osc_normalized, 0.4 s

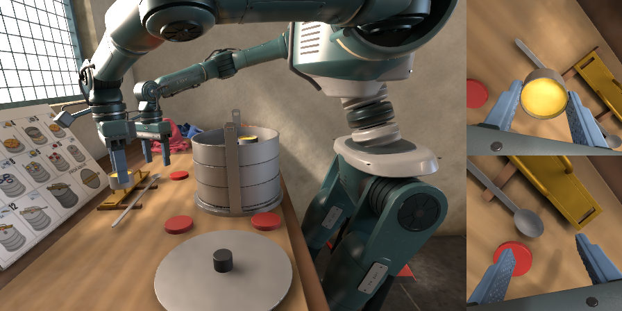R 556 -114 73, 0 0 -100, 86 -51 0, 72. L 554 131 118, 1 0 -100, 57 -82 1, 51. Base. Camera 266 679 306, 6 -96 -28, -100 -5 -6

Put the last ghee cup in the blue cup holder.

[0.000, 0.000, 0.000, 0.000, 0.000, 0.000, -0.30, -0.053, -0.020, 0.043, 0.001, -0.005, -0.033, 0.27, 0.000, 0.000, 0.000]
